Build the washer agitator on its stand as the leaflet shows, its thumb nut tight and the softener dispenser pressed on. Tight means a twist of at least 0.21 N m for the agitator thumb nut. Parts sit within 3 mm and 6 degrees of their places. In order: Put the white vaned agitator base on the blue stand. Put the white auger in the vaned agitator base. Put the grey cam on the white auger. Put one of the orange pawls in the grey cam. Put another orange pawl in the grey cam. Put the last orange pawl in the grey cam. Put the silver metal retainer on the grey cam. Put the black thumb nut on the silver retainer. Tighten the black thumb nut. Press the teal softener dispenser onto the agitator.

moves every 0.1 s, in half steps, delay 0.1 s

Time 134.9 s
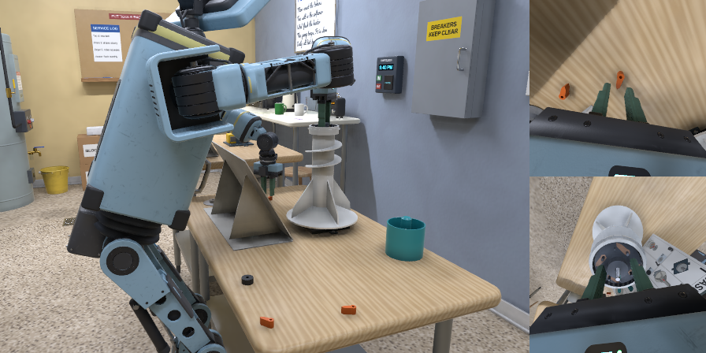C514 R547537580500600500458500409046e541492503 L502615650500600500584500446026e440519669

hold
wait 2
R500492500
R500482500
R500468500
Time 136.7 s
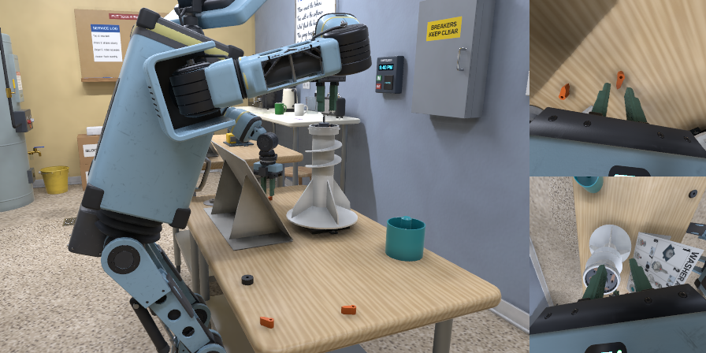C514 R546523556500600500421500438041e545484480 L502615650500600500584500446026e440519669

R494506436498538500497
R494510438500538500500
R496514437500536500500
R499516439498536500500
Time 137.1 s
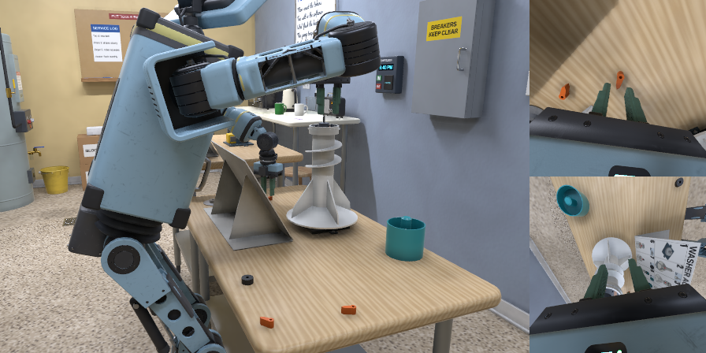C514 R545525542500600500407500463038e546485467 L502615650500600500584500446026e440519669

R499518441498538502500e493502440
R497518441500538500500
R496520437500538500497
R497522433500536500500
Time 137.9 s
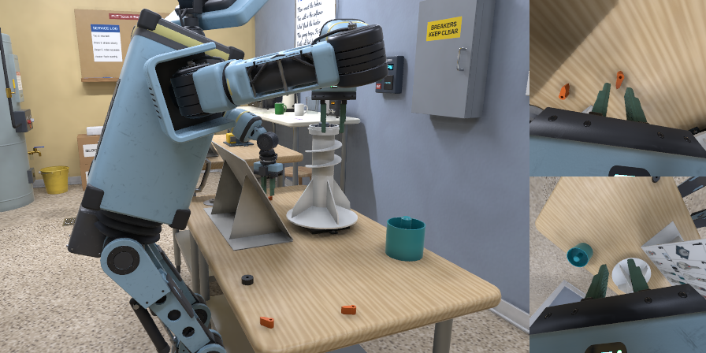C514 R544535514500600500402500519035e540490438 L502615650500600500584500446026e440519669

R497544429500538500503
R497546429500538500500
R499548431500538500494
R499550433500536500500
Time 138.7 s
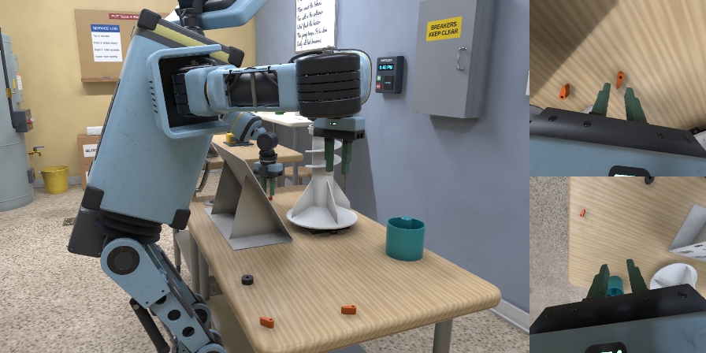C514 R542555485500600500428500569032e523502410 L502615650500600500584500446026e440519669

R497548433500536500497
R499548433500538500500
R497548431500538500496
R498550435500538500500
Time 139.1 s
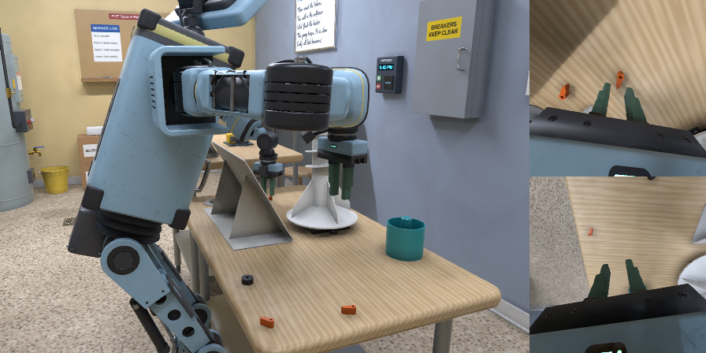C514 R542566470500600500449500586029e510506400 L502615650500600500584500446026e440519669

R497552439500536500500
R498556443500536500500
R499560447500538498500
R498564455500534500500
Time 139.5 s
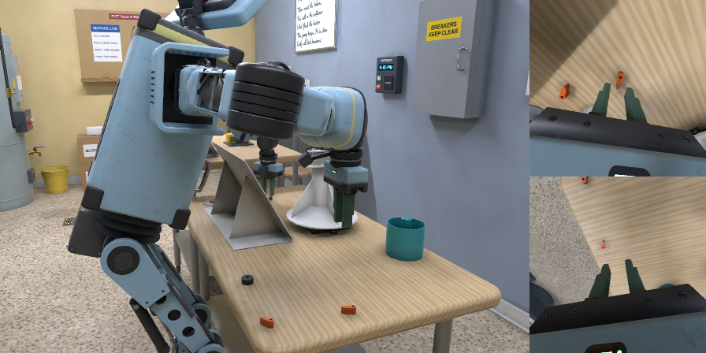C514 R541577456500600500475500597027e499507394 L502615650500600500584500446026e440519669

R500570461500526500503
R501574469500516500500
R501576475500510500496
R501572485500506498500
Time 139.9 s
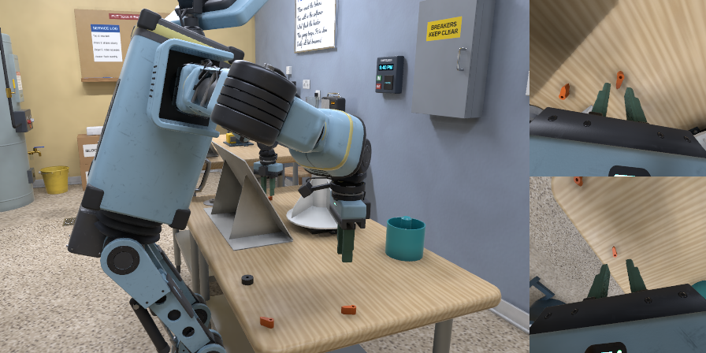C514 R541593448499600500495500600030e496507393 L502615650500600500584500446026e440519669

R500562492500504498500
R500554498500504500500
R500548500500504500500
R500538500
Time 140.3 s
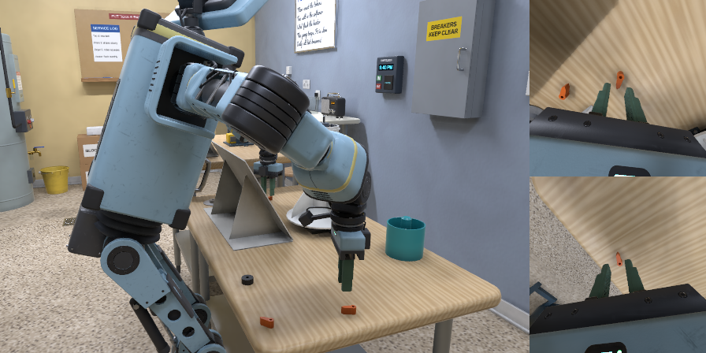C514 R541607445500600500500500600026e500510395 L502615650500600500584500446026e440519669

R498530500500502500500
R500520500
R500512500500502500500
R500506500
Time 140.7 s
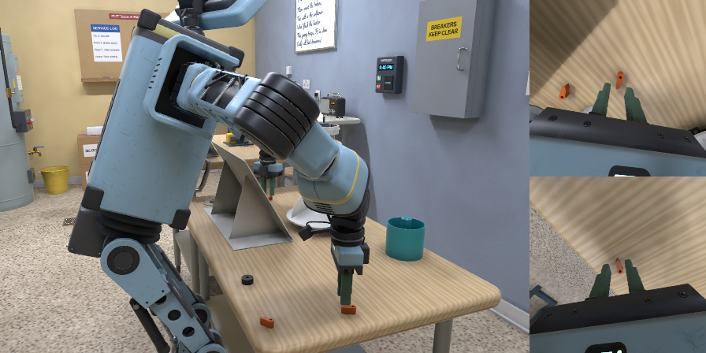C514 R541614445500600500501500600026e504512397 L502615650500600500584500446026e440519669

hold
hold
L500502500500500500503
L500504500500502500496
L500508500500504500500
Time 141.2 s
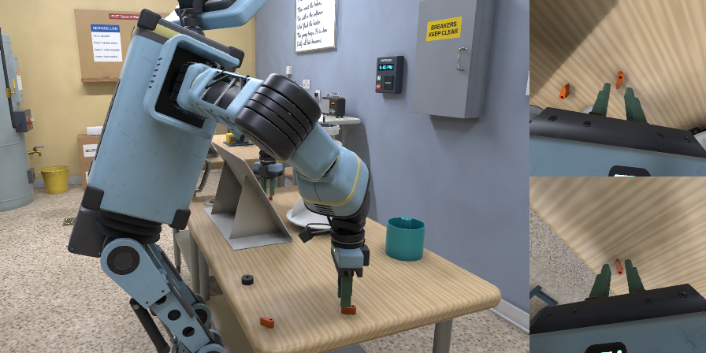C514 R541615445500600500502500600026e504513397 L502615650500600500584500446030e440519669

L500510500500504500491
L500512500500504500500
L500512500500504500500
L500510500500504500500
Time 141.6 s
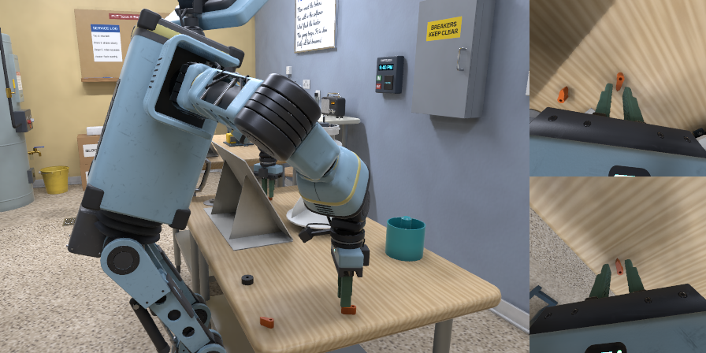C514 R541615445500600500502500600026e504513397 L502617650500600500583500444020e440520668

L502508500500504500500
hold
L500502500500502500503
hold
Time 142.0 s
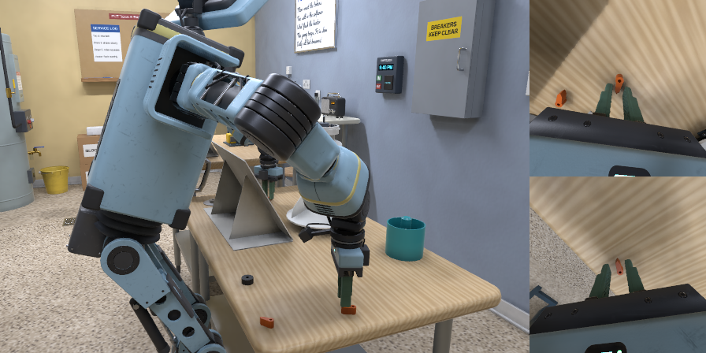C514 R541615445500600500502500600026e504513397 L503619650500600500581500442020e441521668

L498502502500500500478
hold
L500500500
hold
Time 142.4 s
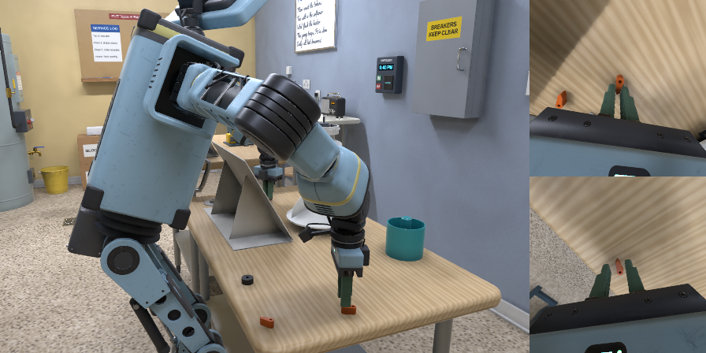C514 R541615445500600500502500600026e504513397 L502619650500600500581500441009e441521668

hold
hold
L500492500500498500500
L500482498
L500468500500496500500
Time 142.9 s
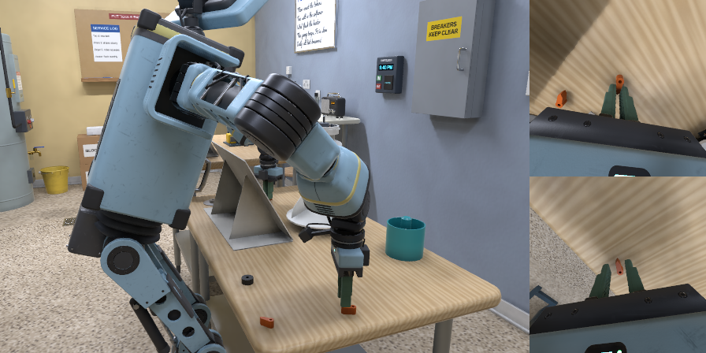C514 R541615445500600500502500600026e504513397 L502619650500600500581500442008e441521668

L500454500500494500500
L500436502500490500500
L500422500500488500500
L502412498500488500500
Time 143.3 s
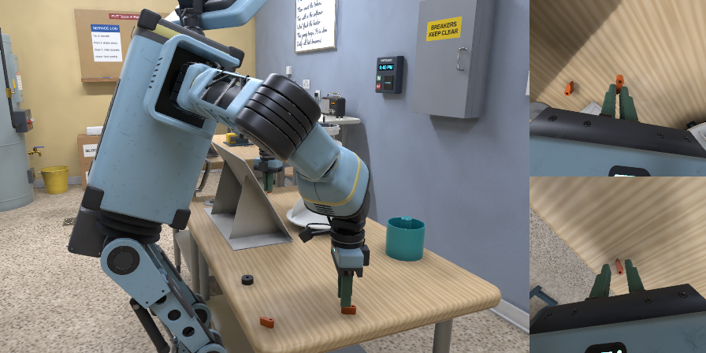C514 R541615445500600500502500600026e504513397 L502609650500600500584500446008e437517670

L502406498500486502500e481462506
L503400495500484502500
L504400491498486502500
L507404484498486500500
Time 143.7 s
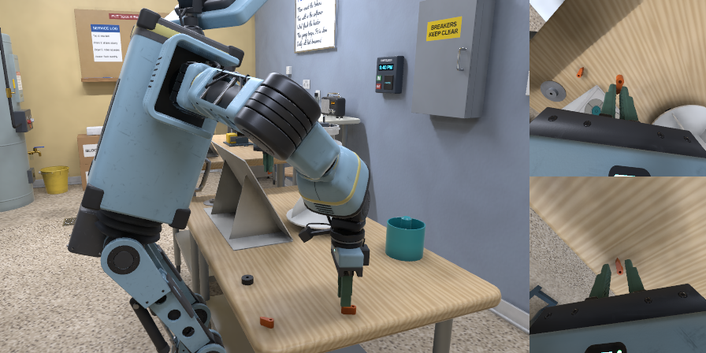C514 R541615445500600500502500600026e504512397 L503588649500600500589500455008e433509671

L512406481500484500500
L512420479500474502500e512470499
L514430479500466502500
L517434476500464500500
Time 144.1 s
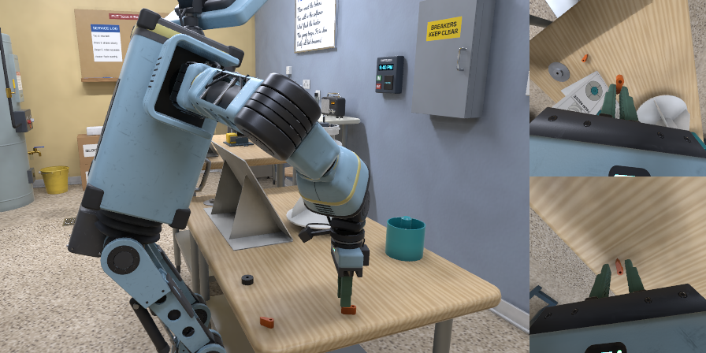C514 R541615445500600500502500600026e504513397 L505568646500600500595500468008e433503671

L521432473500462500500
L520436471500462500500
L522438471500462500500
L524440468500462500500
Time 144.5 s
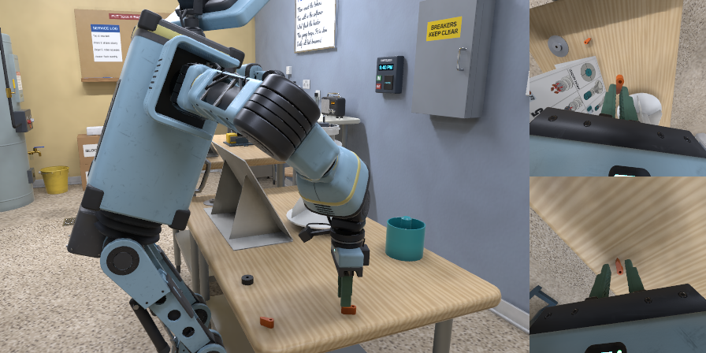C514 R541615445500600500502500600026e504513397 L509554640500600500600500496008e438498670

L525442466498462500500e536468486
L525444464498462500500
L524446462500464500500
L526454459500464500500
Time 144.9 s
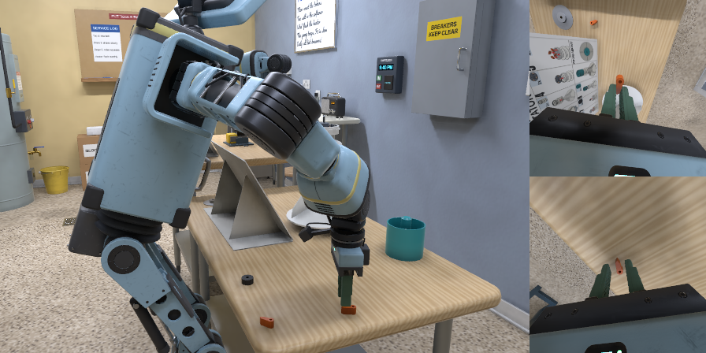C514 R541614446500600500502500600026e504512397 L514540632500600500597500525008e445492667

L527450457500462500500
L527456455500462500500
L528462453500462500500e541468474
L532468452500462500500
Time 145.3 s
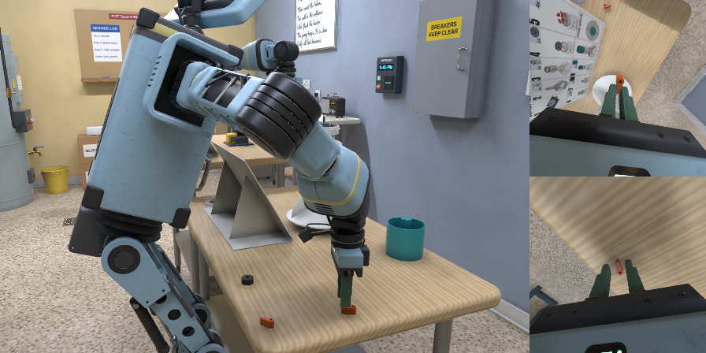C514 R541615445500600500502500600026e504512397 L520530623500600500586500551008e454486663

L534470451500462500500
L535474453500462500500
L536482451500462500500
L538486449500462498500e543478462
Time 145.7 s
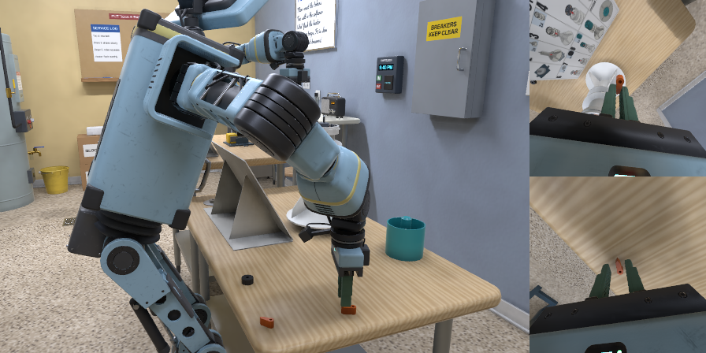C514 R541614445500600500502500600026e504513397 L527524613500600500568500573008e464481656

L538488449500462498500
L538494449500462500500
L536502449498464500500
L538500449500466498500e537486455
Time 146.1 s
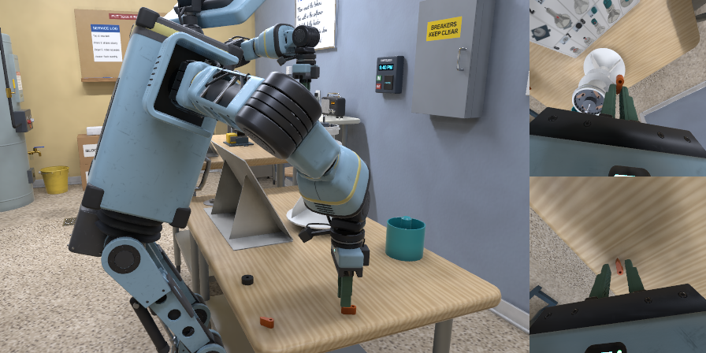C514 R541615445499600500502500600026e504512397 L535522602500600500544500590008e474477647

L538500449500468498500
L534500449500468500500
L533496454500470498500
L531502456500472500500
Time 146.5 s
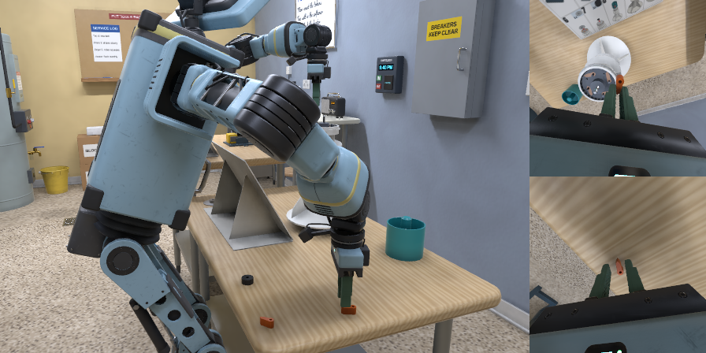C514 R541614445500600500502500600026e504513397 L543521590500600500521500598008e482475637

L528502461500474500500
L527500463500476500500
L525500466500476500500e520494461
L522500469500478500500
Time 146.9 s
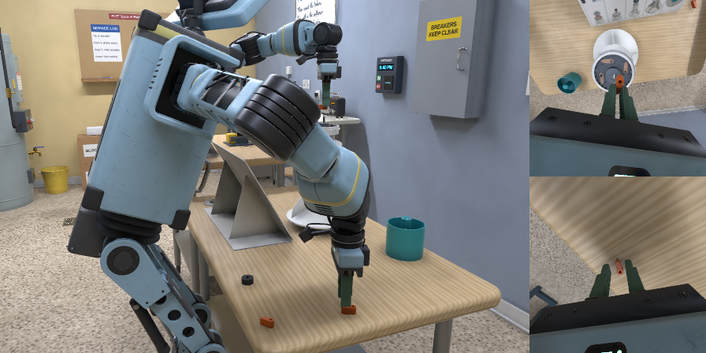C514 R541615445500600500502500600026e504513397 L549522582500600500500500600008e488474628

L519502473500482498500
L516514478500486498500
L513518483500488500500
L508526490
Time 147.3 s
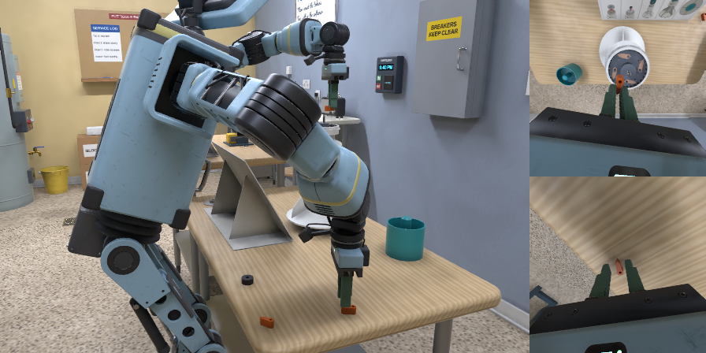C514 R541615445499600500502500600026e504512397 L553523576500600500486500599008e491474621

L503530495
L500528500
L500524502
L500520502
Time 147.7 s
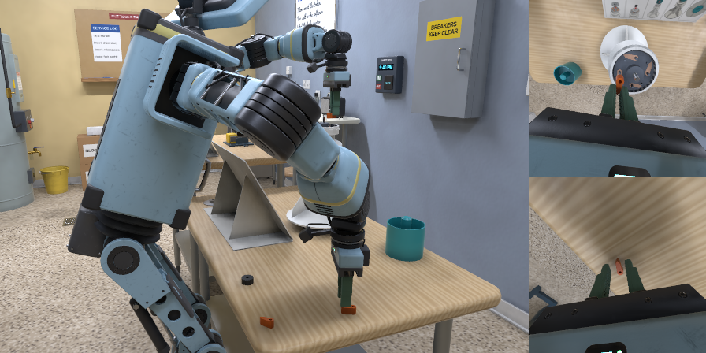C514 R541615445500600500502500600026e504512397 L554528574500600500483500599008e493477620

L500516500
L500510500e498496500
L500508500
hold
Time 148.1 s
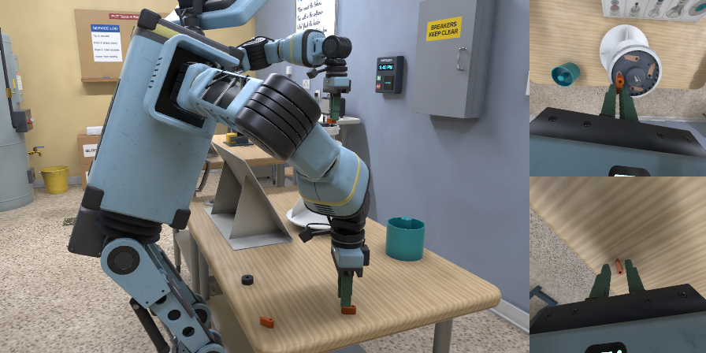C514 R541615445500600500502500600026e504512397 L554532574500600500483500599008e493478621

hold
hold
L500500500
L500502498
L500504498
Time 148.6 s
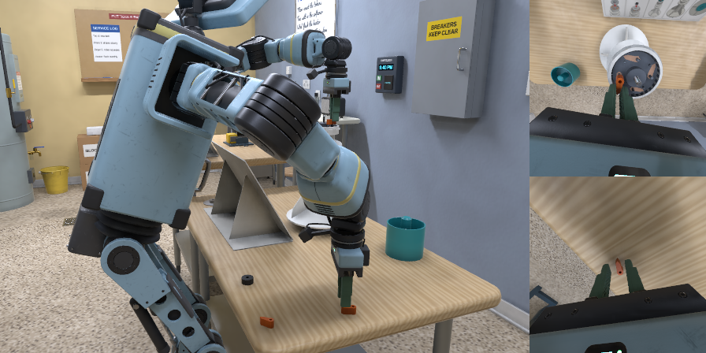C514 R541615445500600500502500600026e504512397 L554533574500600500483500599008e493478621

L498504498
L498504498500502500500
L500506498
L500506498
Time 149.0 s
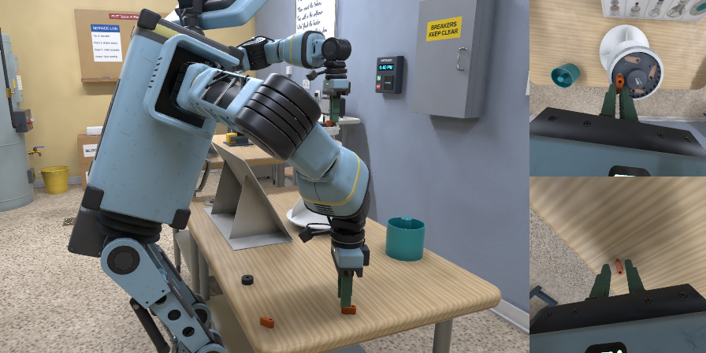C514 R541615445500600500502500600026e504512397 L554534574500600500484500599008e493479621

L500506500
hold
L500504502
hold
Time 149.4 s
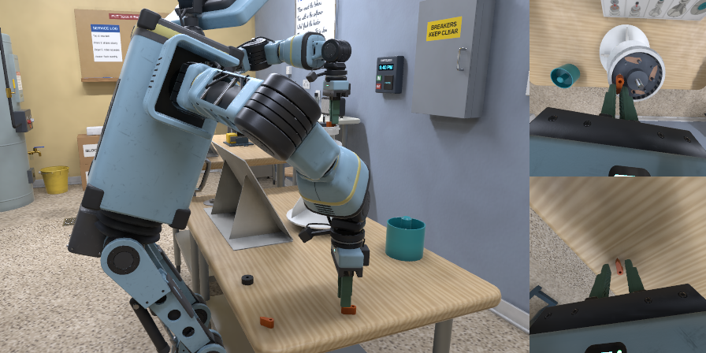C514 R541615445500600500502500600026e504512397 L554535574500600500484500599008e493479621

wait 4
L500502500
L500504500
L500506500
L500504500
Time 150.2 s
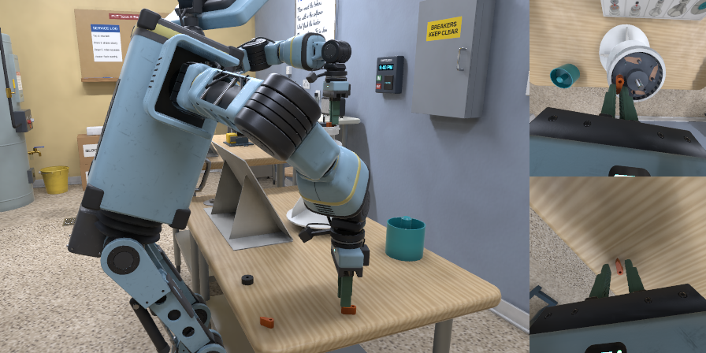C514 R541615445500600500502500600026e504512397 L554535574500600500484500599008e493480621

L500504500
L500504500
L500504500
hold
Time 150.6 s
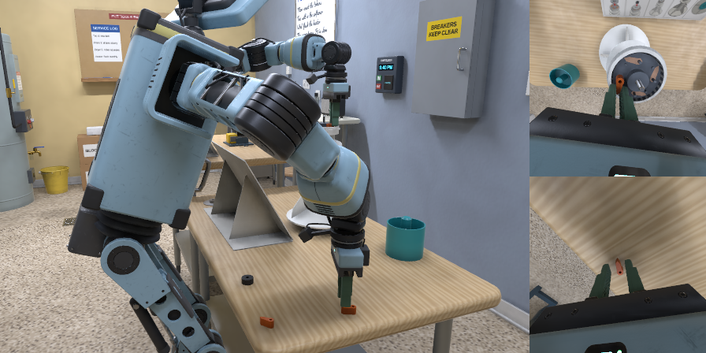C514 R541615445500600500502500600026e504512397 L554536574500600500484500599008e494480621

L500502502
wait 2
L500502500
L500502500500500500514
L500502500500500500505
hold
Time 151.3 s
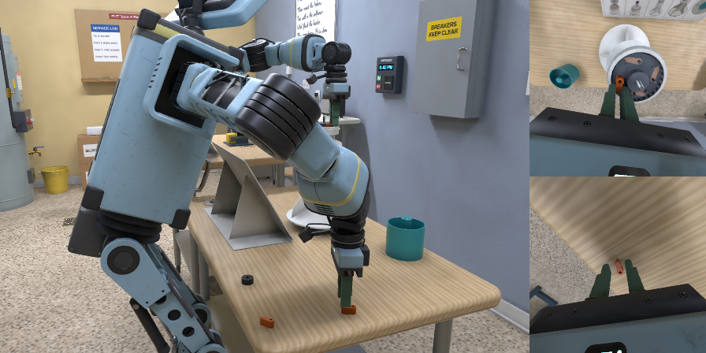C514 R541615445500600500502500600026e504512397 L554536574500600500484500599017e494480622

hold
hold
hold
hold
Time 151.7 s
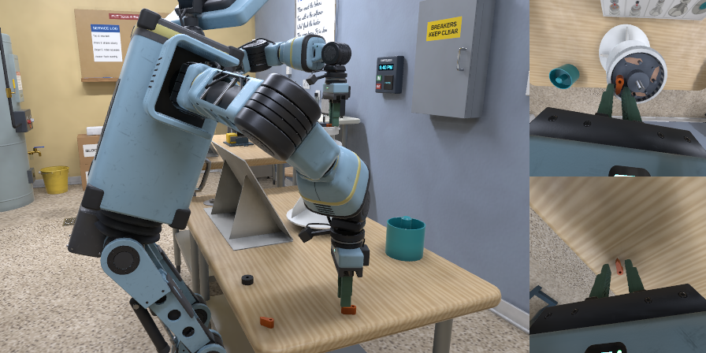C514 R541615445500600500502500600026e504512397 L554537574500600500484500599013e494480622

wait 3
L500492500
L500482500
L498468498
L498456500500500500503
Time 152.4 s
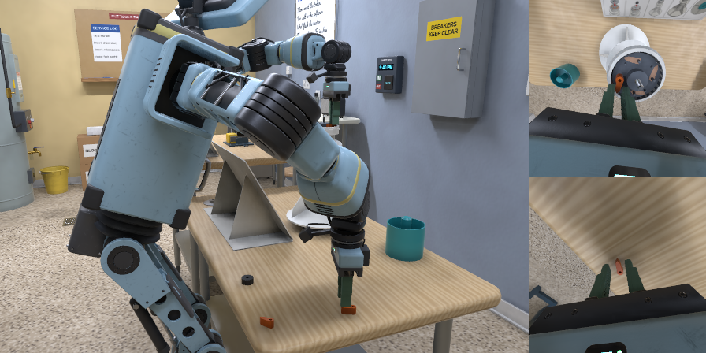C514 R541615445500600500502500600026e504512397 L554535574500600500484500599013e493479621

L497444505
L492438512500504500500
L482458529500518500500e480476521
L473482543500530500500
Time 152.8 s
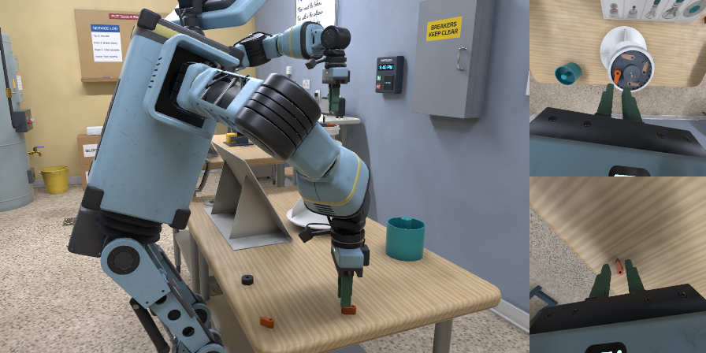C514 R541615445500600500502500600026e504512397 L553523575500600500485500599016e492475621

L467498554500536500500
L465502557500538500505
L465506557500538500500
L465506555500536500500
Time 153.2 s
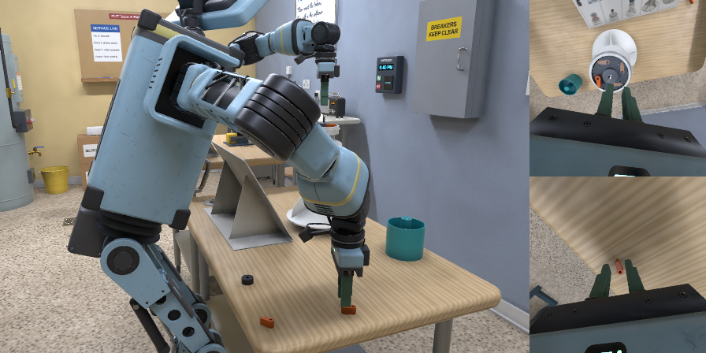C514 R541615445500600500502500600026e504513397 L547521586500600500511500599017e485474632

L465506555500536500497e462506549
L463508555500538502500
L463506555500538502500
R500500500 L463504553500536500500
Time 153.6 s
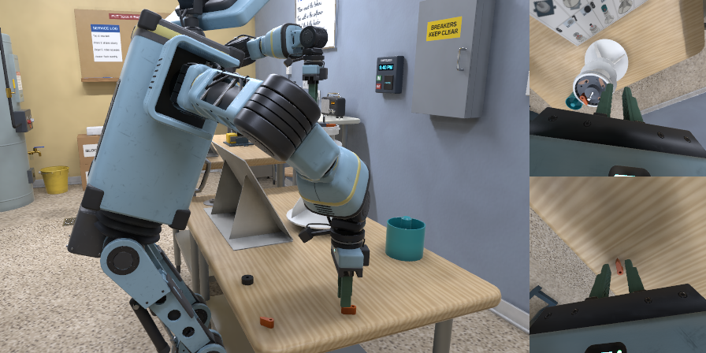C514 R541615445500600500502500600026e504513397 L539523598500600500538500592018e477476644

L463506555500536500500
L463506555500536500500e455510539
L463506555500538502505
L463504555500538502500
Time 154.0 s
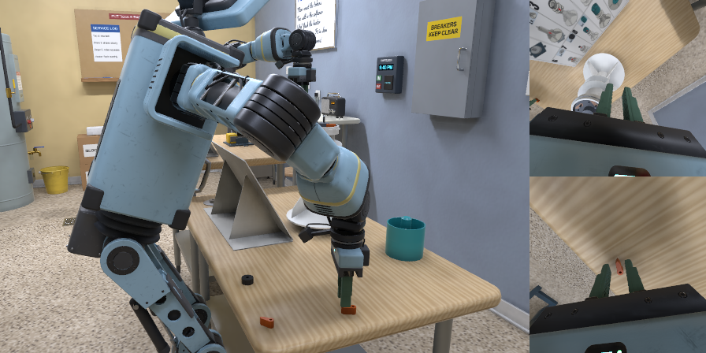C514 R541615445500600500502500600026e504513397 L531524610500600500562500578018e467480653

L463506555500538500500
L463508555500538500500
L462512551502536500500
L464516549502536500500e452514525
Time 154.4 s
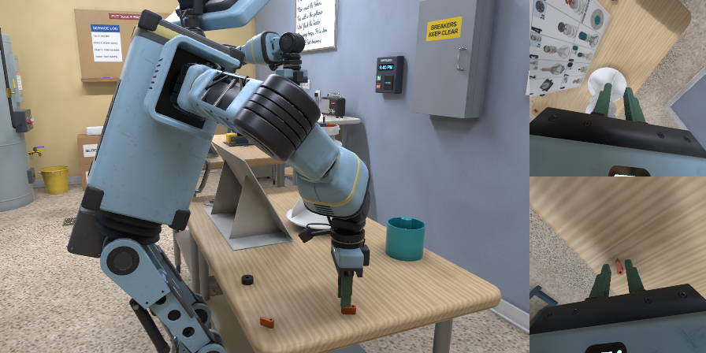C514 R541615445500600500502500600026e504513397 L523525622500600499582500557023e457484661

L465520545500538500503
L464524543500538502500
L462530541500536502500
L462530541500536500496
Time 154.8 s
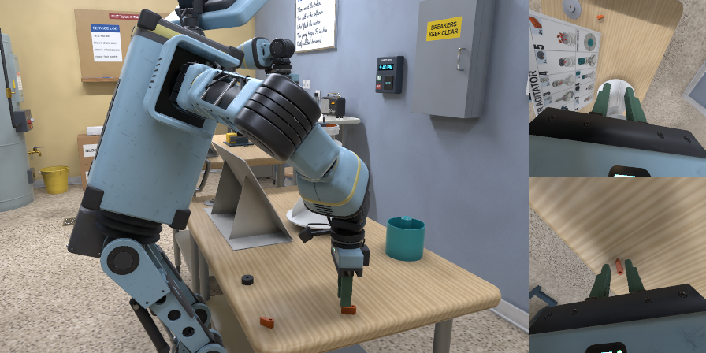C514 R541615445500600500502500600026e504513397 L515530632500600500595500532026e447488666

L460538540500538500500
L457544538500538500500
L457548536500536500500
L456552532500538500500
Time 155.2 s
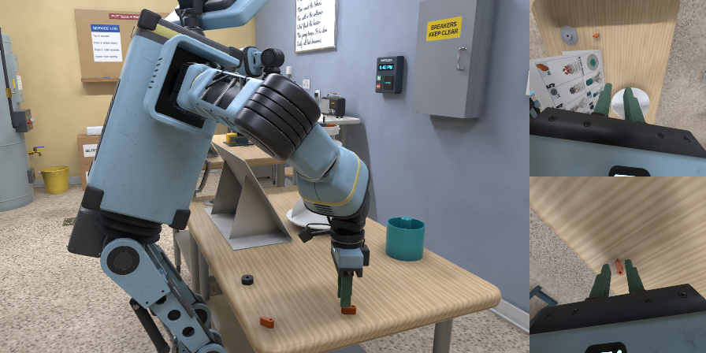C514 R541615445500600500502500600026e504513397 L506538641500600500600500505022e436494670

L457556530500538500500
L460556525500536500505
L458560524500538500500e449516503
L458560522500538500500
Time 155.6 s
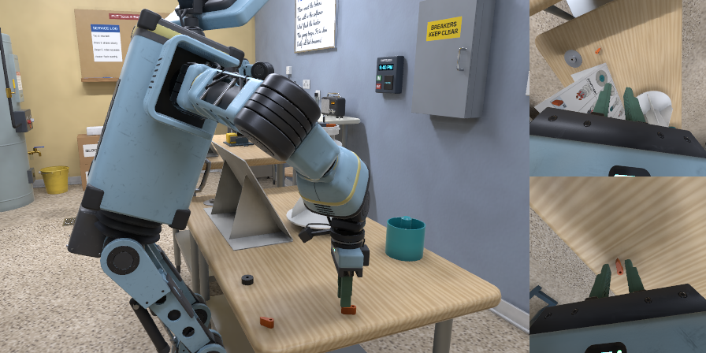C514 R541615445500600500502500600026e504513397 L497550647500600500597500477027e424500672

L460560521500536500500
L462562521500536500500
L464566520500538500500
L467568518500538500503
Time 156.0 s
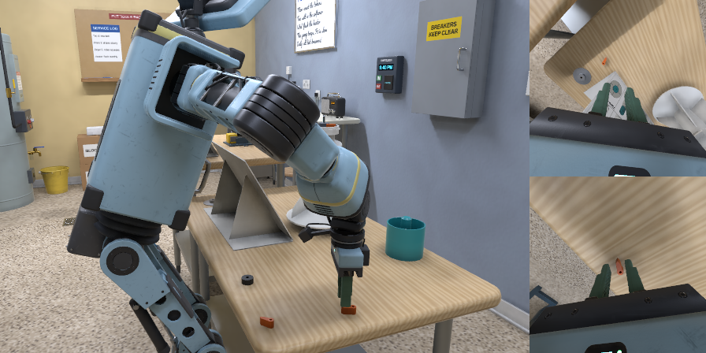C514 R541615445500600500502500600026e504513397 L488563652500600500587500451027e414504672

L470570515502534500500
L474574512502530500495
L478582511500518500500
L482590510
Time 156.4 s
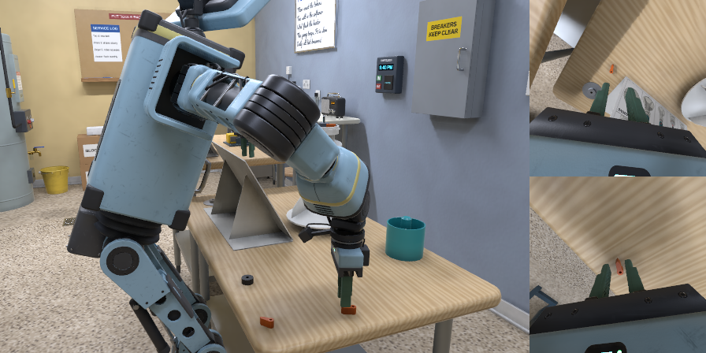C514 R541615445500600500502500600026e504513397 L482578655500600500571500430026e408507671

L487588507
L493580504e519508502
L498570502
L500564502
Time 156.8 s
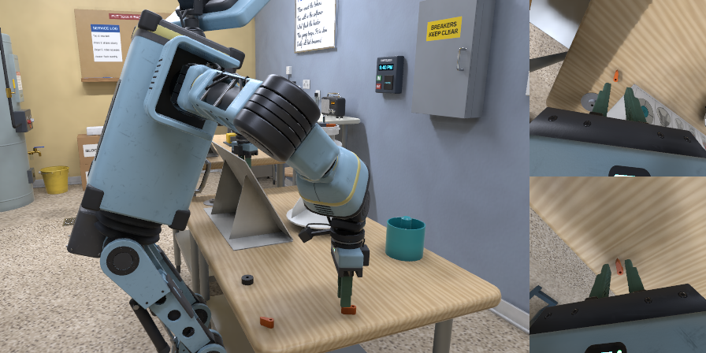C514 R541615445500600500502500600026e504513397 L479597657500600500570500428025e410510671

L500556500
L500546500
L498536500
L498530500
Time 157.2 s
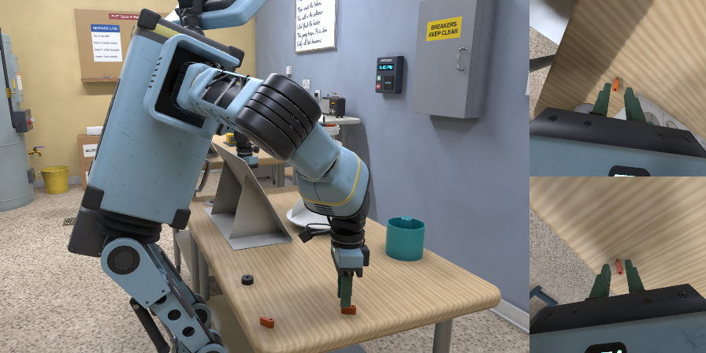C514 R541615445500600500502500600026e504512397 L479610657500600500570500428025e415513671

L498520502
L500514500
hold
hold
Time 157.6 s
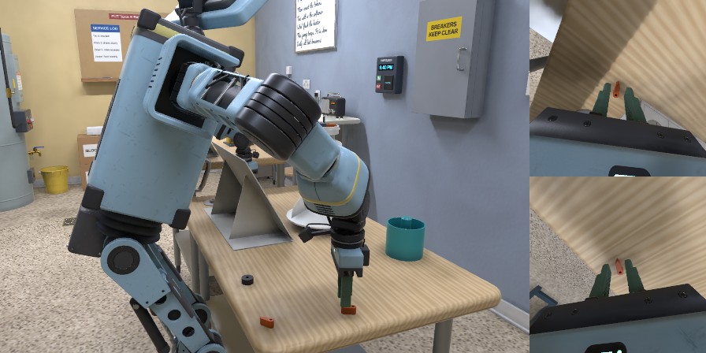C514 R541615445500600500502500600026e504512397 L478615657500600500570500428025e417515671

hold
R500502500500500500503
R502504500500500500496
R502508500
R502510500500502500495
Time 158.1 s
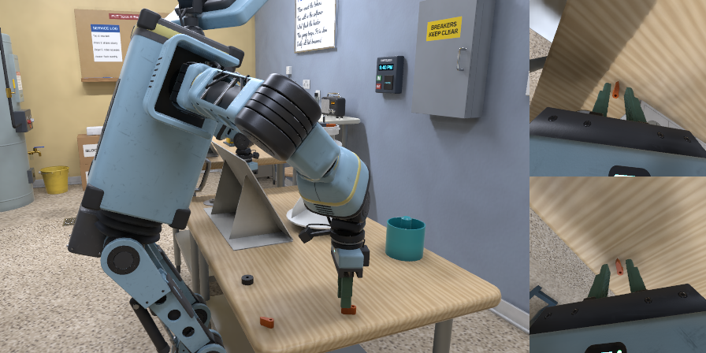C514 R541615445500600500502500600024e504513397 L478615657500600500570500428025e417515671

R500514500
R500514500
R500512500
R500508500
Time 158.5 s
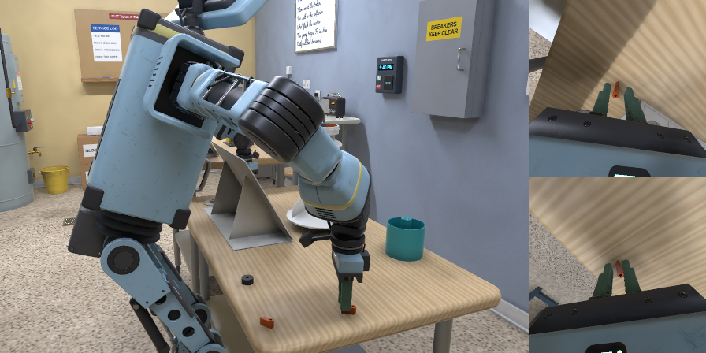C514 R541618445500600500503500600019e505514398 L478615657500600500570500428025e417515671

R500504500
R500502500500500498503
R500502500500500498481
hold
